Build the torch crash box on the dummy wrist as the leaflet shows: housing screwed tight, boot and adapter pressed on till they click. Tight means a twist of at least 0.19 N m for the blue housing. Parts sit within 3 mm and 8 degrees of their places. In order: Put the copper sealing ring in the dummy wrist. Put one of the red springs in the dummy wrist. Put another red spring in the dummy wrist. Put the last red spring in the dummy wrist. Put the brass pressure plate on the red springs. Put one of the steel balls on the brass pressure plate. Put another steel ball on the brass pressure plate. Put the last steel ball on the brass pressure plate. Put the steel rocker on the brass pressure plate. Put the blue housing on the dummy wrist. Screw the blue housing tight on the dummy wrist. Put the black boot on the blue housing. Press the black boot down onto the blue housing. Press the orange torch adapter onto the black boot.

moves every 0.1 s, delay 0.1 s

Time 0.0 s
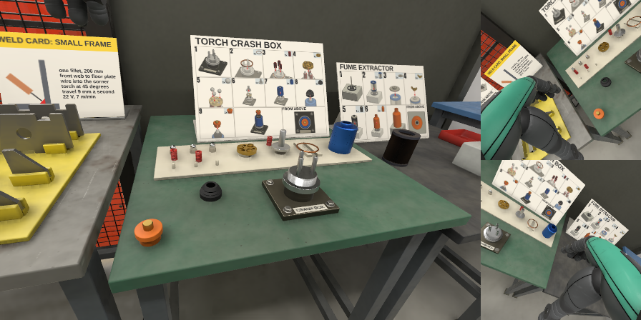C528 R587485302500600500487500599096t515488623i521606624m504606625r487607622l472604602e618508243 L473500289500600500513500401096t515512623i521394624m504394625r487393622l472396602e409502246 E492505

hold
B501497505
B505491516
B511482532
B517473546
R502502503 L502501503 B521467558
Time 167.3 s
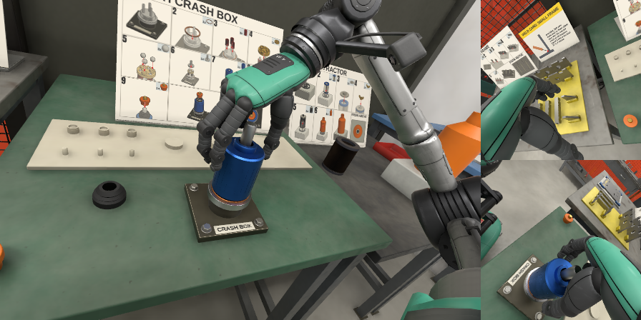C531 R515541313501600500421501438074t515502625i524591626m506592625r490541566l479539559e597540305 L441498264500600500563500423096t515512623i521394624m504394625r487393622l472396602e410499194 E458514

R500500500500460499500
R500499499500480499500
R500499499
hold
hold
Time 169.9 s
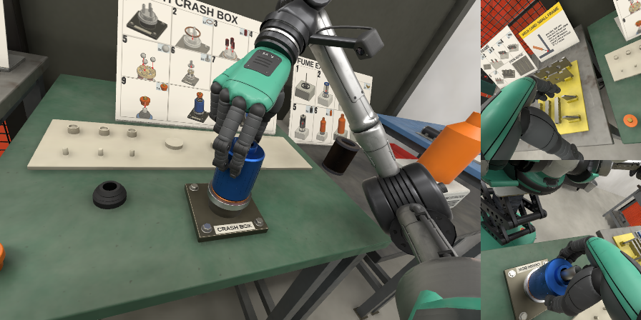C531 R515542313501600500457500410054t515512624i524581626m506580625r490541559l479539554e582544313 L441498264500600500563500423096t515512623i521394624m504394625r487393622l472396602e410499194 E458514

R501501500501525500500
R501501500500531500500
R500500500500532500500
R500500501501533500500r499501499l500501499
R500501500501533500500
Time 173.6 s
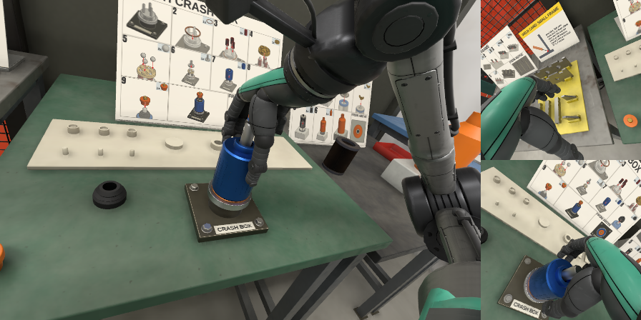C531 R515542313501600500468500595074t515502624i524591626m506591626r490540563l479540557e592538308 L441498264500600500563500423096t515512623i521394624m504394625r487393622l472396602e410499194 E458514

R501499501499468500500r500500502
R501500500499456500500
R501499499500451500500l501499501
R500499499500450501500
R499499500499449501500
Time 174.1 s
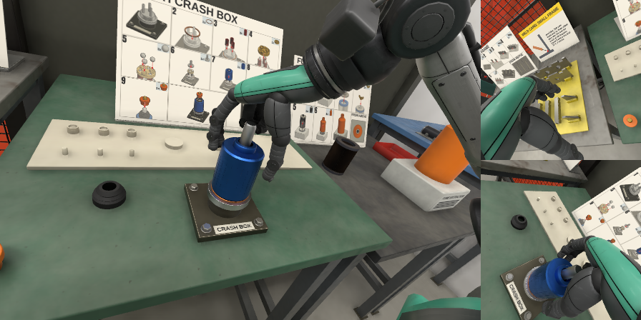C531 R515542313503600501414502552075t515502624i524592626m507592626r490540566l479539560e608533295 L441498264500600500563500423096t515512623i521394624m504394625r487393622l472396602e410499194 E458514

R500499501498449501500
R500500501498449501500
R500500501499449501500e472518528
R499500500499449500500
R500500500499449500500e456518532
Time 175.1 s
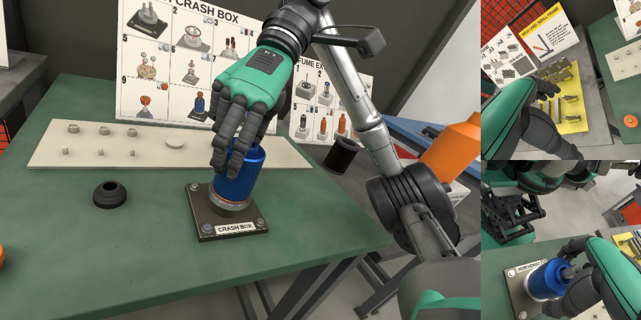C531 R515541313501600500457500410075t515502624i524592626m507592626r490540566l479539560e583543313 L441498264500600500563500423096t515512623i521394624m504394625r487393622l472396602e410499193 E458514

R500500500500500500500
hold
hold
hold
hold
R501499499
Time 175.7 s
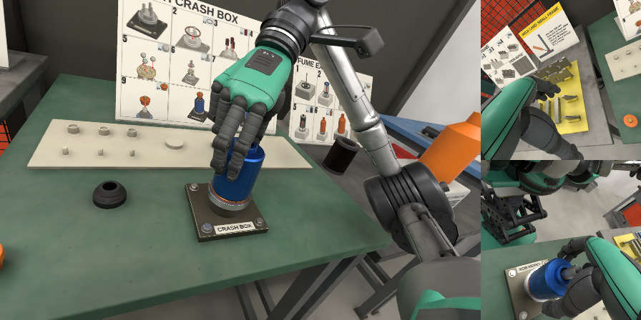C531 R515541313501600500457500410075t515502624i524592626m507592626r490540566l479539560e582543313 L441498264500600500563500423096t515512623i521394624m504394625r487393622l472396602e410499194 E458514

hold
R501499499
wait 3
Rt500505500i500496500m500495500
hold
Rt500505500i500496500
Rt500504500i500496500m500495500
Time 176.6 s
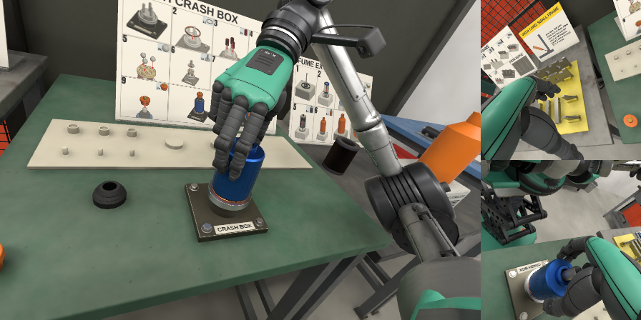C531 R515541313501600500457500410066t515507624i524588626m507587626r490540566l479539560e582543313 L441498264500600500563500423096t515512623i521394624m504394625r487393622l472396602e410499194 E458514

Rt500504500i500496500m500495500
Rt500504500i500496500m500495500
Rt500504500i500496500m500494500
Rt500504500i500496500m500494500
Rt500499500i500495500m500500499
Ri500495500
R501501500t500502500i500499500m500497499
Rt500508499i499497499m500494499r500500498l500501498
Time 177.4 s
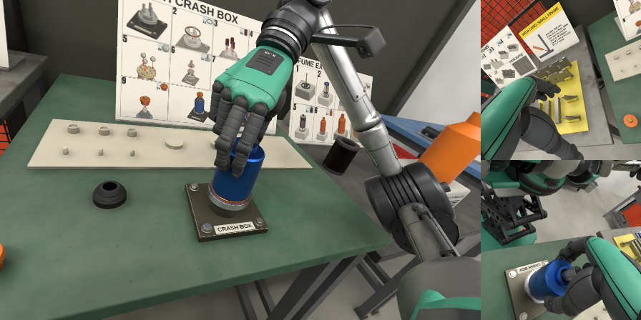C531 R515541313501600500457500410057t515510624i524580626m507582625r490540566l479539560e582543313 L441498264500600500563500423096t515512623i521394624m504394625r487393622l472396602e410499194 E458514

R500501500t500513499i499495499m500492499r500500497l500500497
R500501500t501514499i499494499m500492499
R500501500i499493500m499491499r500500497l501500497
Rr500500497
Rl501501498
Rr500500497l500500498
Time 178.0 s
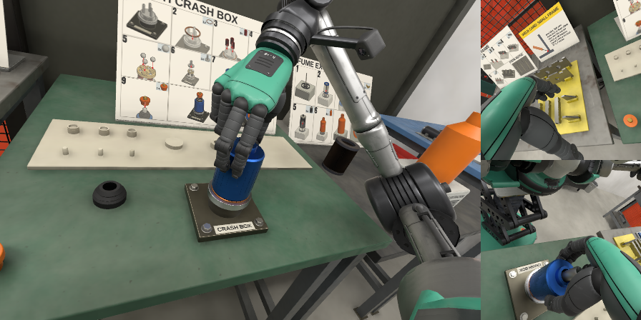C531 R515542313501600500457500410053t515512624i523579626m506580625r490540561l479539555e583544313 L441498264500600500563500423096t515512623i521394624m504394625r487393622l472396602e410499194 E458514

R500501500501507500500
R500501500501520500500i500494499r500501497l500500498
R501501501500529500500
R501501501500532500500
R500501501501533500500t500514499r500501498l500501499
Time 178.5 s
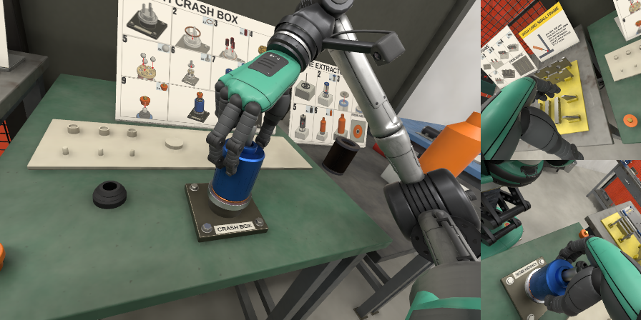C531 R515542313501600500432501426053t515512624i524579625m506580625r490541558l479540553e589542310 L441498264500600500563500423096t515512623i521394624m504394625r487393622l472396602e410499194 E458514

R501500501501533500500
R501500501501533500500
R501501501500533500500m500491498r499501499l500501499
R501501500500533500500
R501501500501533500500
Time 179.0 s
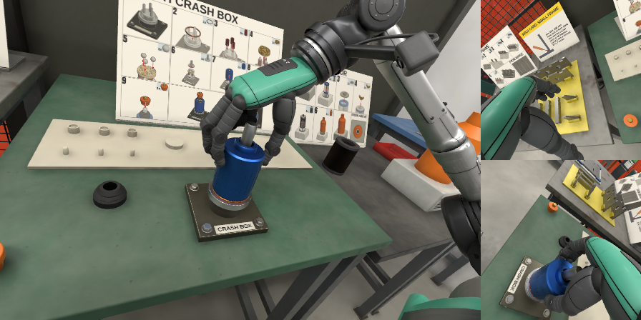C531 R515542313501600500404501471053t515512625i524580625m506581626r490542556l478541552e604537300 L441498264500600500563500423096t515512623i521394624m504394625r487393622l472396602e410499194 E458514

R501501501501533500500
R501500501501533500500
R501501500500533500500
R501501500500533500500
R502501500501533500500
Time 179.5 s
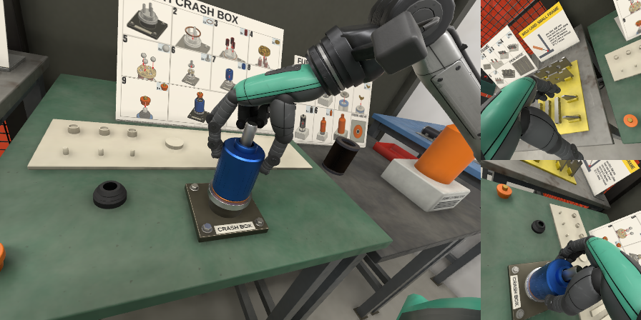C531 R515542313501600500405501530053t515512625i524580625m506581625r490542556l478541551e611532292 L441498264500600500563500423096t515512623i521394624m504394625r487393622l472396602e410499194 E458514

R502501500501532500500
R502501500500532499500
R501501500500533499500
R501501500501533500500
R501501500501533500500
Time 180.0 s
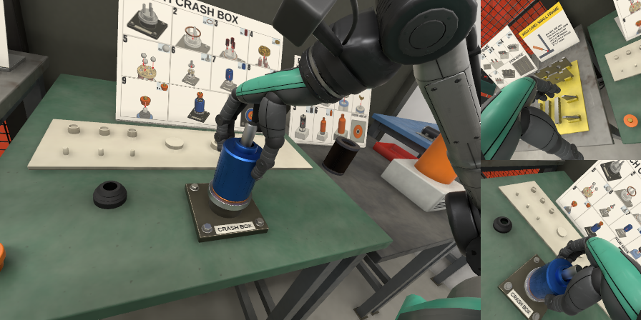C531 R515542313501600500437501578053t515513625i524580625m506581625r490542556l478541551e604536300 L441498264500600500563500423096t515512623i521394624m504394625r487393622l472396602e410499194 E458514

R502501500500526499500
R501501500500514499500
hold
hold
Rt499512498r500501500
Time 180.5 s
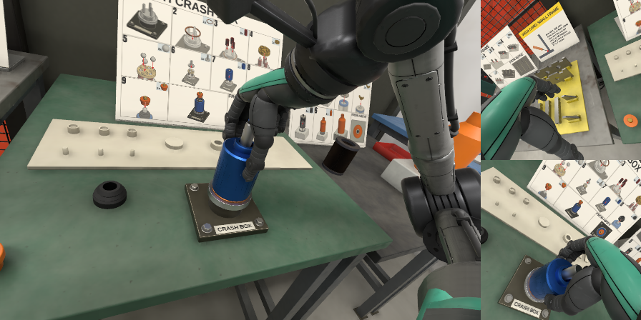C531 R515542313501600500469500595053t516513625i524580625m506581625r490542556l478541551e592539308 L441498264500600500563500423096t515512623i521394624m504394625r487393622l472396602e410499194 E458514

R500500500500500500500t499506499i499496500m500495499
Rt500501500i500501500m500500501r500499500
Rt500499500m500501500r500499500
Rt500499500i500502500m500502500
Rt500498500i500502500m500502499
Rt500498500i500503500m500503500
Rt500492500i500508500m500508500r500500503l500500502
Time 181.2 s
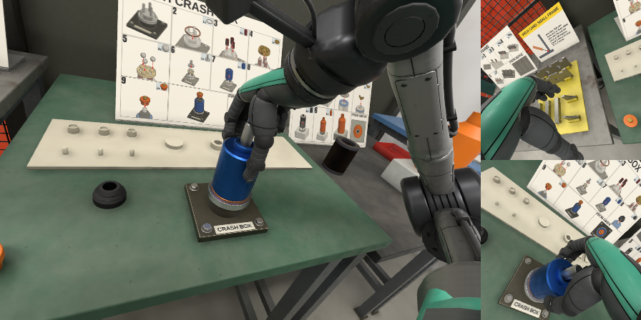C531 R515542313501600500469500595058t516510624i524583625m506584625r490542556l478541551e592539308 L441498264500600500563500423096t515512623i521394624m504394625r487393622l472396602e410499194 E458514

Ri500508500r500499504l500499503
Ri499506500r500497505l501498506
Rr500499506
Rl500500503
Rr500501503l500500502
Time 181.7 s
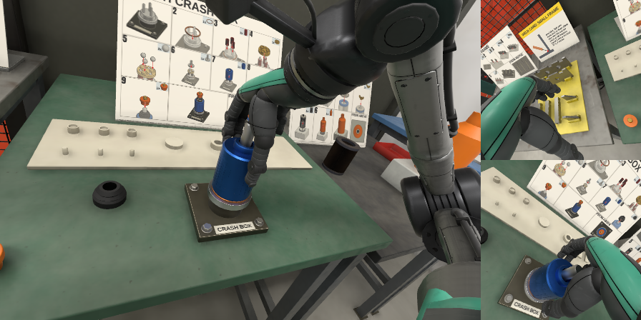C531 R515542313501600500469500595074t516502624i524591625m506591625r490539562l479539556e592539308 L441498264500600500563500423096t515512623i521394624m504394625r487393622l472396602e410499194 E458514

R501499500500496500500r500500502l500500502
R501499500500488499500e516495490
R501499499500476499500r500500501
R501500499499462500500
R501500499499452501500
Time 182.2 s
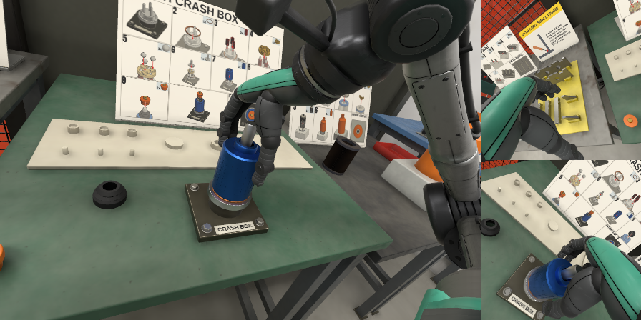C531 R515542313502600500446501584074t516502624i523591625m506591625r490540566l478540559e598537304 L441498264500600500563500423096t515512623i521394624m504394625r487393622l472396602e410499194 E458514

R500498499499449501500
R499497500499450501500
R499499501499450501500
R500499501499449502500
R500500500499449501500
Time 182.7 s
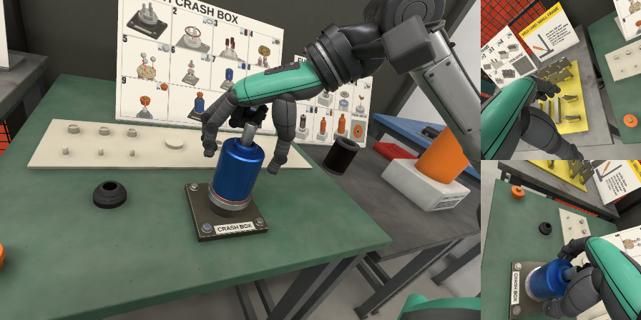C531 R515542313502600500400502508074t516502624i523591625m506591625r490540566l478540559e610533293 L441498264500600500563500423096t515512623i521394624m504394625r487393622l472396602e410499194 E458514

R500500500499449500500e468517531
R499500501499449500500
R499500500499449500500e456514530
R499501499499449499500
R500500499500461499500
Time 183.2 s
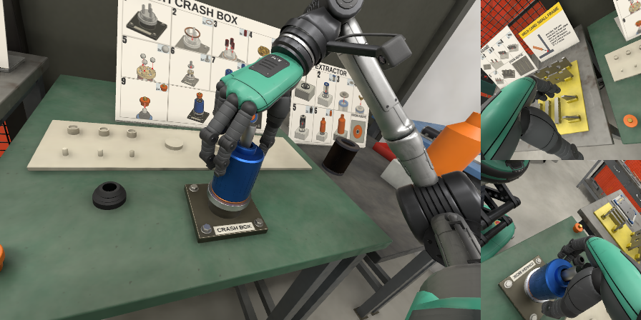C531 R515542313500600500435500424074t516502624i523591625m506591625r490540566l478540559e593541308 L441498264500600500563500423096t515512623i521394624m504394625r487393622l472396602e410499193 E458514

R500500500500480499500
hold
hold
hold
Rt499506500i500495500m500495500
hold
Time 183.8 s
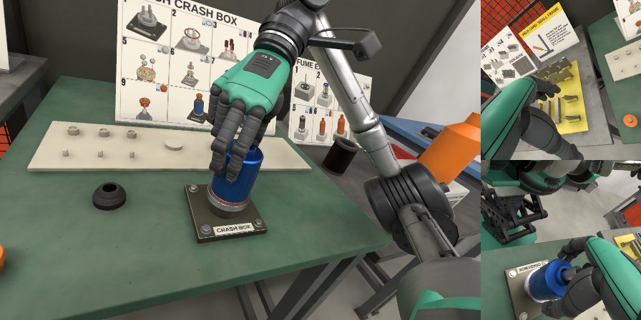C531 R515542313501600500458500409074t516502624i523591625m506591625r490540566l478540559e582544313 L441498264500600500563500423096t515512623i521394624m504394625r487393622l472396602e410499194 E458514

Ri500495500m500495500
Rt500505500i500495500m500495500
Rt500505500i500495500m500495500
Ri500495500m500495500
Rt500499500i500495500m500495500
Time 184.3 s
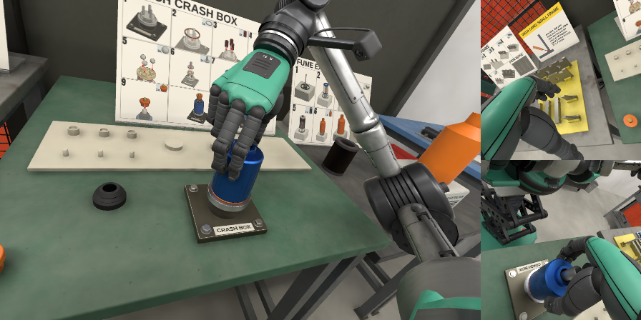C531 R515542313501600500457501410059t515510624i523583625m506583625r490540566l478540559e582544313 L441498264500600500563500423096t515512623i521394624m504394625r487393622l472396602e410499194 E458514

Rt500499500i500495500m500495500
R500500500t500503500i500499500m500499500
R500501500t501510500i500498500m500498499r500500499l500500499
Rt501515499i500496500m500496499r500500497l501500497
R500501500i500495500m500494499
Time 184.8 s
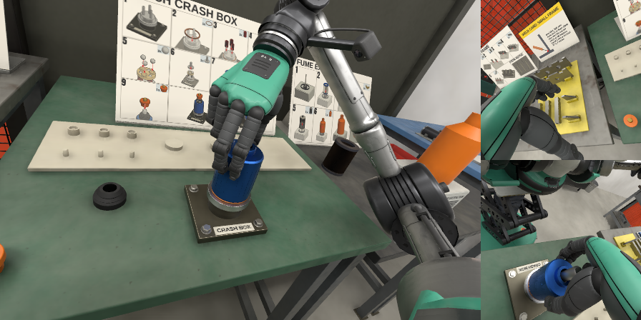C531 R515542313501600500457501410055t515510624i524580625m506581625r490540566l478540559e582544313 L441498264500600500563500423096t515512623i521394624m504394625r487393622l472396602e410499194 E458514

Rt501514499i499493500m500493499r500500497
Ri499493499r500500497l500500498
R500501500500507500500l500500498
R500501500501520500500r500500497l500500498
R500501500501529500500r500501497l500501498
R501501500500533500500
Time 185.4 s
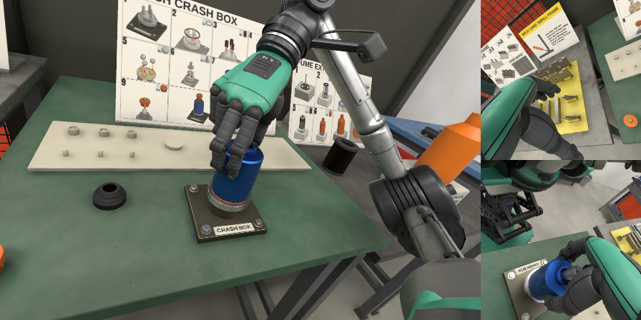C531 R515542313501600500446501416054t515511624i524580625m506580625r490540560l479540554e586543312 L441498264500600500563500423096t515512623i521394624m504394625r487393622l472396602e410499194 E458514

R500500500500533500500r500501498l500501498
R500501500501533500500
R500501500501533501500
R501500500501533501500r500501499l500501499
R501500500500533500500
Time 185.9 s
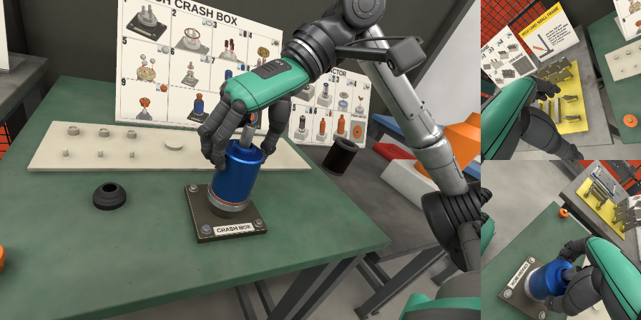C531 R515543313502600500408502460054t515511625i524579625m506580625r490541558l478541552e601538302 L441498264500600500563500423096t515512623i521394624m504394625r487393622l472396602e410499194 E458514

R500501500500532500500
R500501499501532500500r499501499
R501500499501533500500
R500500500500533500500
R500501500500532500500
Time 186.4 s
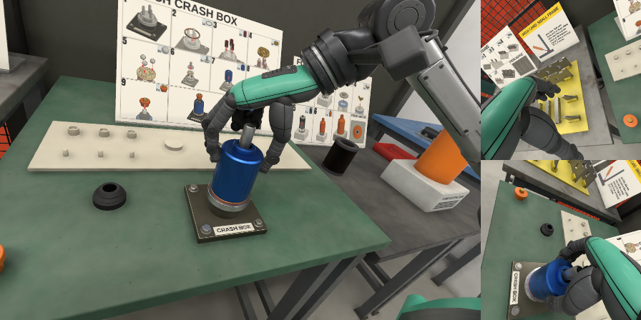C531 R515543313502600500402502519054t514512625i524580625m506581625r490542556l478542551e610532293 L441498264500600500563500423096t515512623i521394624m504394625r487393622l472396602e410499194 E458514

R501501499501532500500
R501501499501533500500
R500501499501533500500
R500501499500532500500
R500501500500532500500t504513499m500492499
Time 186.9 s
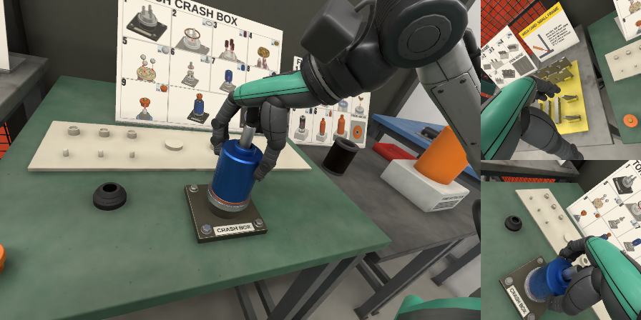C531 R515543313501600500429500571053t514512625i524580625m506581625r489542556l478542551e607534296 L441498264500600500563500423096t515512623i521394624m504394625r487393622l472396602e410499194 E458514

R500501499500533499500
R500500499501526499500
R500500499501513499500
hold
hold
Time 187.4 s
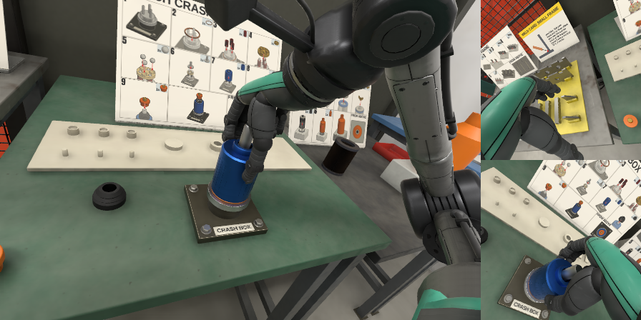C531 R515543313501600500468500595053t515512625i524580625m506581626r489542556l478542551e592539308 L441498264500600500563500423096t515512623i521394624m504394625r487393622l472396602e410499193 E458514

hold
R500500500500500500500t501507499i500496500m500496499
Rt499500500i500501500m500500501
Rt500499500m500501500
Rt500499500i500502500m500502500
Rt500498500i500502500m500502499
Rt500497500i500503500m500503500
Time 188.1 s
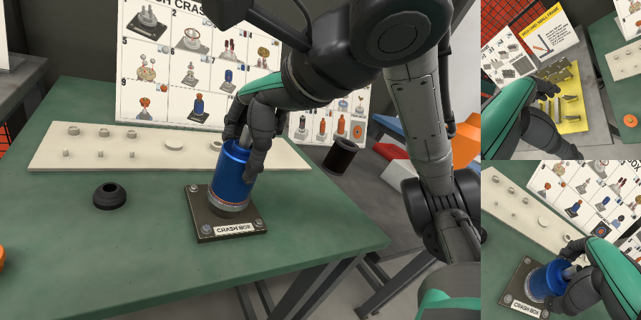C531 R515543313501600500469500595057t515510624i524582625m506583626r489542556l478542551e592539308 L441498264500600500563500423096t515512623i521394624m504394625r487393622l472396602e410499194 E458514

Rt500492500i500508500m500508500r500499502l501498502
Rt500493500i500508500m500508500r500498506l500499503
Rl501498506
Rl500500504
R500499499500496500500r500500502l500500502
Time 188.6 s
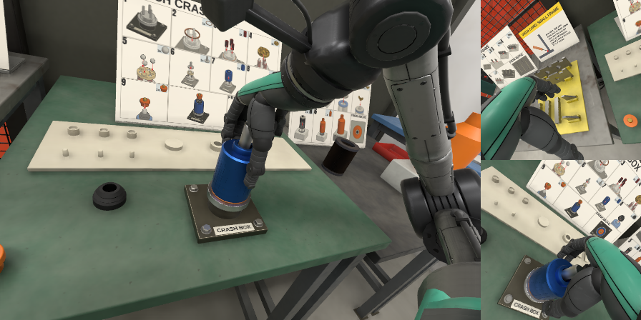C531 R515543313501600500469500595073t515502625i524591625m506591626r490540561l478540555e592539308 L441498264500600500563500423096t515512623i521394624m504394625r487393622l472396602e410499194 E458514

R500499499500488500500r500500502l500500502
R500499500499476499500
R501499500499462499500r500500502
R501499499499452500500r500500502l500500501
R501498499499449501500
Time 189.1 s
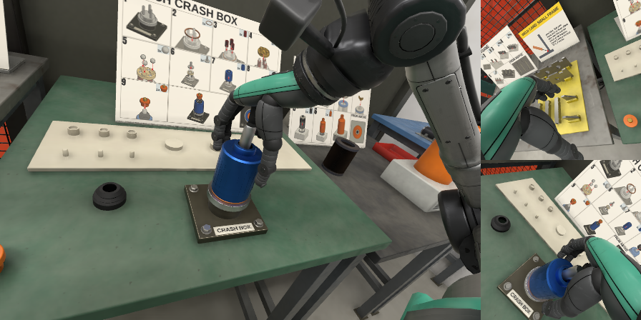C531 R515543313503600500432502573075t515502624i524591625m506592626r490540564l478540558e602537301 L441498264500600500563500423096t515512623i521394624m504394625r487393622l472396602e410499193 E458514

R500498500499449502500l500499501
R499499502499450502500l501499501
R499500502499450501500
R500500501499449501500
R500500500499449500500e466521532
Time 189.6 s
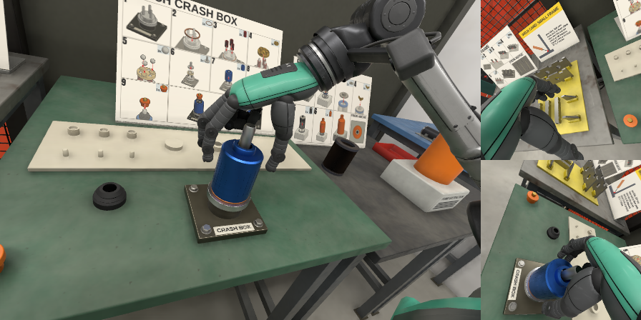C531 R515542313502600501401502489075t515502624i524591625m506592626r490540566l479539560e608534295 L441498264500600500563500423096t515512623i521394624m504394625r487393622l472396602e410499194 E458514

R500500500499449500500
R499499500499449500500e452519532
R500500500499449499500
R500500500500460499500e461506519
R500500499500480499500
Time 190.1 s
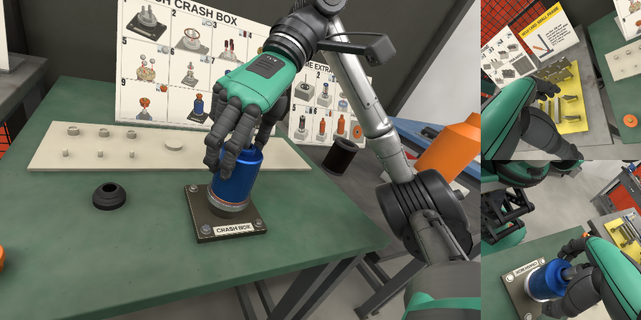C531 R515542313500600500442500419075t515502624i524591625m506592626r490540566l479539560e587544311 L441498264500600500563500423096t515512623i521394624m504394625r487393622l472396602e410499193 E458514

hold
hold
hold
Rt500505500i500494500m500495500
hold
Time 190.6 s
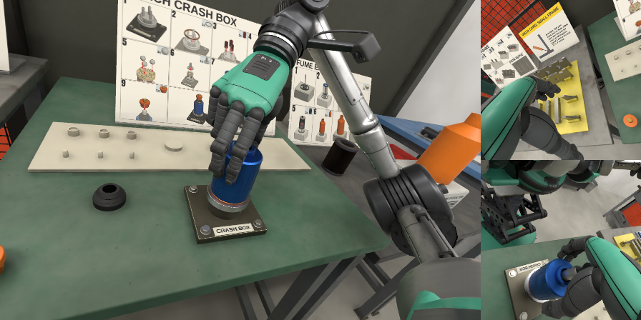C531 R515543313501600500457500410074t515502624i524591625m506592626r490540566l479539560e582544313 L441499264500600500563500423096t515512623i521394624m504394625r487393622l472396602e410500193 E458514

Ri500495500m500495500
R500499500t500504500i500495500m500495500
Rt500504500i500495500m500495500
Rt500504500i500495500m500495500
Rt500504500i500495500m500495500
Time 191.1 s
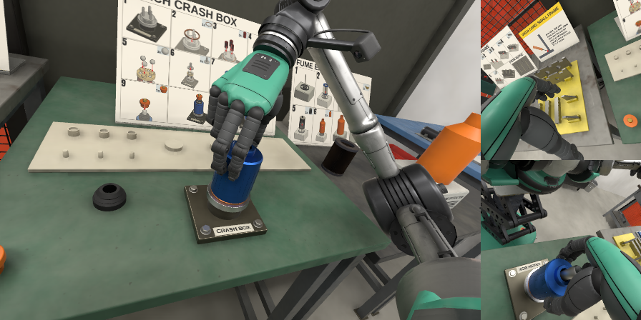C531 R515543313501600500457500410060t515508624i524582625m506584626r490540566l479539560e582544313 L441499264500600500563500423096t515512623i521394624m504394625r487393622l472396602e410500193 E458514

Rt500504500i499500500m500495500
Rt500501500i500499500m500499500
R500501500t500506500i500497500m500497499r500500499l500500499
Rt500511499i500494499m500495498r500500497l500500497
R500501500t500513499i499493500m500494499
Rm500494499r500500497l501500497
Rt501514499i499492500m500493499r500500497l501501497
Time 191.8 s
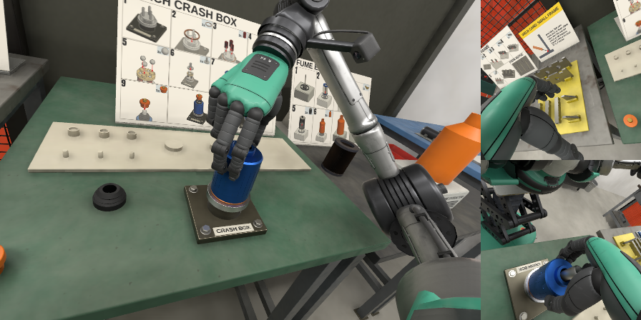C531 R515543313501600500457501410054t515511624i524580625m506581625r490540563l479539557e582545313 L441499264500600500563500423096t515512623i521394624m504394625r487393622l472396602e410500194 E458514

R500501500
Rr500501497l500500498
R500501500500507500500r500501497l500500498
R500501500500519500500
R501500500501529500500i499493499r500501497l500501498
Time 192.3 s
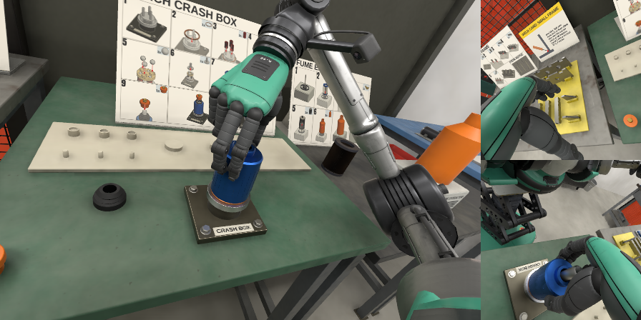C531 R515543313501600500454500411054t515511625i524580626m506580625r490541559l479540554e583544313 L441499264500600500563500423096t515512623i521394624m504394625r487393622l472396602e410500194 E458514

R501501500501532500500
R500501500500533500500
R500500500500533500500r500501499l500501499
R501500500501533500500
R501501500501533500500
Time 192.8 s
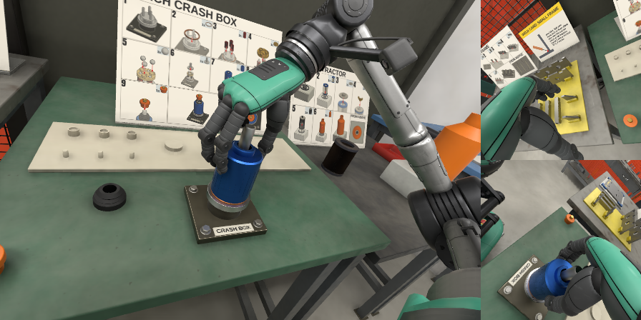C531 R514543313502600500414501450054t515511625i524579625m506580625r490542557l478541551e598540305 L441499264500600500563500423096t515512623i521394624m504394625r487393622l472396602e410500194 E458514

R501501500501532500500
R501500500500532501500
R500500500500533500500
R500501500501533500500
R501501500501532500500
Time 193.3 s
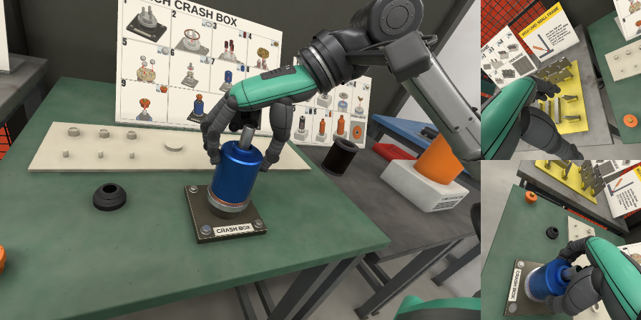C531 R515543313501600500400501501053t514512625i524580625m506580625r490542556l478541551e609533294 L441499264500600500563500423096t515512623i521394624m504394625r487393622l472396602e410500194 E458514

R501501499500532500500
R500501499500532500500
R500501499501532500500
R500501499501533500500
R500501500500533499500
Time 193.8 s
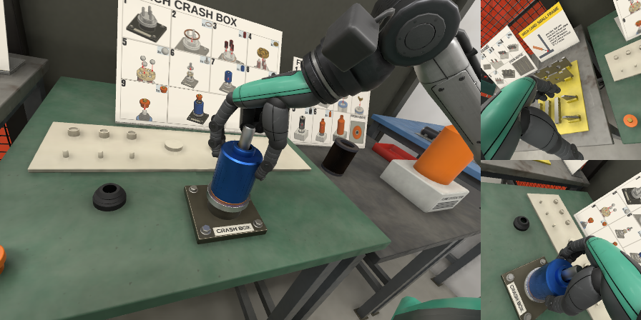C531 R515543313501600500417501556053t514512625i524580625m506580625r490542556l478541551e610532293 L441499264500600500563500423096t515512623i521394624m504394625r487393622l472396602e410500194 E458514

R500501500500532499500t504513499
R500501499500532499500
R500501499501526500500
R500501499501513499500
hold
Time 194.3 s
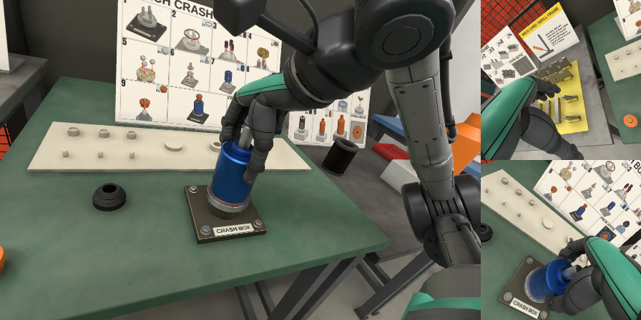C531 R515543313500600500466500594053t515511625i524579625m507580625r490542556l478541551e593541308 L441499264500600500563500423096t515512623i521394624m504394625r487393622l472396602e410499193 E458514

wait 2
R500500500500500500500t502507500i499497500m500496500
Rt500501500i500501500m500500501
Rt500499500m500501500
Rt500499500i500502500m500502500
Rt500498500i500502500m500502499
Rt500497500i500503500m500503500
Rt501492500i500509500m500508500r500500503l500500502
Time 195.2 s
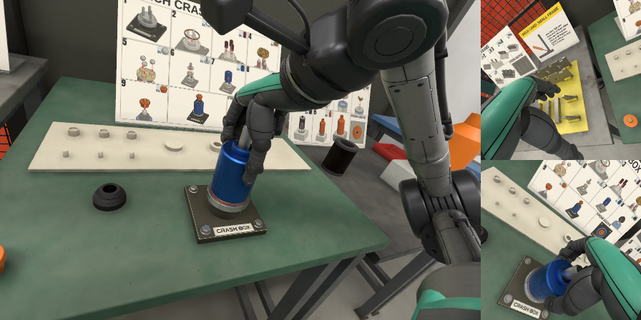C531 R515543314501600500468500595058t514509625i524582625m507583626r490542556l478541551e592540308 L441499264500600500563500423096t515512623i521394624m504394625r487393622l472396602e410500193 E458514

Rt501493500m500508500r500499504l500499503
Rr500497504l501498506
Rt500499500r500499505
R500499499500496500500r500499505l500500503
R500499499500489500500r500500504l500500502e516495490
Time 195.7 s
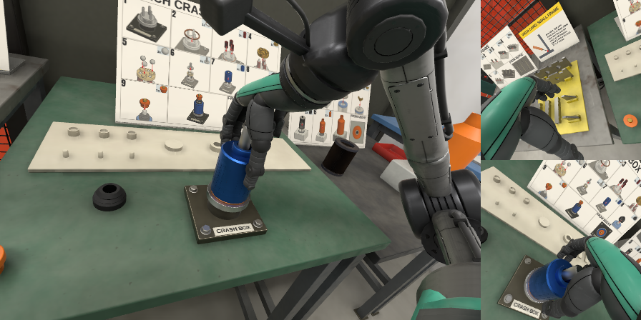C531 R515543314501600500468500595074t515502625i524590625m507591625r490540560l479540556e592540308 L441499264500600500563500423096t515512623i521394624m504394625r487393622l472396602e410500193 E458514

R501499500499477500500l500500502
R501499500499464500500r500500502
R501499499499455500500r500500501
R500499500499453501500e531484467
R500498500499453501500
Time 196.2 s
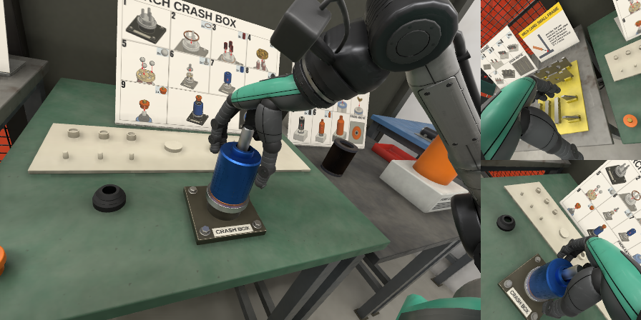C531 R514544314503600500427502568074t515502625i524591625m507591625r490540566l479540559e607535297 L441499264500600500563500423096t515512623i521394624m504394625r487393622l472396602e409500193 E458514

R500499501499453501500
R500498501499452501500
R500499500499452501500e483511520
R500500500499463501500
R500500500500482501500
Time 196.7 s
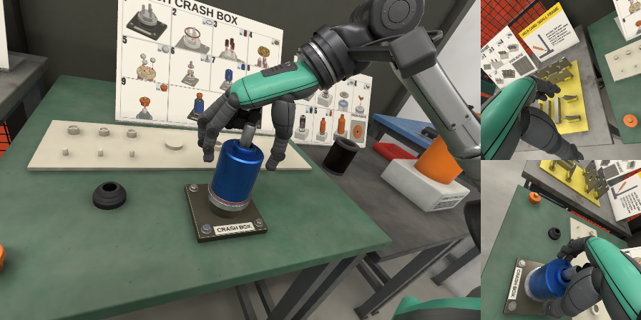C531 R515542313502600500400502496074t515502625i524591625m507592625r490540566l479540559e607535297 L441498264500600500563500423096t515512623i521394624m504394625r487393622l472396602e410499193 E458514

hold
hold
R500499500
Rt500503500i500495500m500495500
hold
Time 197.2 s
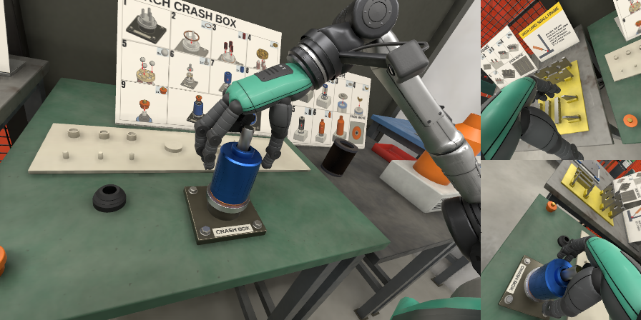C531 R514543314501600500404501472074t515502625i524591625m507591625r490540566l479540559e604537300 L441499264500600500563500423096t515512623i521394624m504394625r487393622l472396602e409500193 E458514

Rt500503500i500495500m500495500
Rt500503500i500495500m500495500
Rt500503500i500495500m500495500
Rt500503500i500495500m500495500
Rt500503500i500495500m500495500
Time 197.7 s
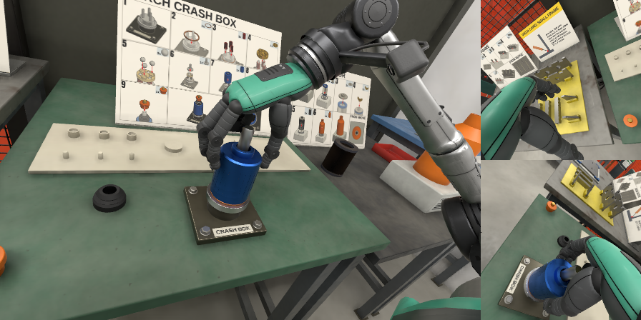C531 R514543314501600500404501472061t515507625i524582625m507583625r490540566l479540559e604537300 L441499264500600500563500423096t515512623i521394624m504394625r487393622l472396602e409500193 E458514

Rt500504500i499500500m500495500
Rt500504500m499500500
Rt500504500i500501500m500501500
Rt500505500i500496500m500496499
Rt501511499i500491499m500491498r500500497l500500498
R500501500t501517498i499488499m500488497
